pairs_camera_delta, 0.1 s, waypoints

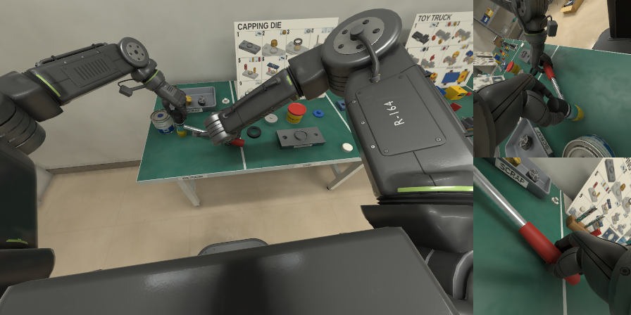R -31 -57 608, 0 55 83, 23 -81 54, 0, tips 13 34 103, 19 47 104, 5 46 104, -9 36 46, -18 35 43. L -204 -144 561, -12 47 87, -97 -24 0, 17, tips 13 -18 105, 12 -58 105, 6 -38 53, -8 -36 47, -18 -35 42. Base. Camera 492, 0 -55 -84

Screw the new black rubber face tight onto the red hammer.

R: position x=+0 y=-1 z=+0 rotation rx=-0.4 ry=-0.3 rz=+0.0 grip=-1 thumb thumb_x=+0 thumb_y=+10 thumb_z=-4 index index_x=-1 index_y=-6 index_z=-2 middle middle_x=+0 middle_y=-4 middle_z=-2 ring ring_x=+0 ring_y=+0 ring_z=+0 little little_x=+0 little_y=+0 little_z=+0 | L: position x=+0 y=+0 z=+0 rotation rx=-0.2 ry=-0.6 rz=+0.1 grip=+6 thumb thumb_x=+1 thumb_y=+4 thumb_z=+0 index index_x=+0 index_y=-5 index_z=+0 middle middle_x=+0 middle_y=+0 middle_z=+0 ring ring_x=+0 ring_y=+1 ring_z=+1 little little_x=+1 little_y=+0 little_z=+1 | base forward=+0 left=+0 turn_left=+0.0
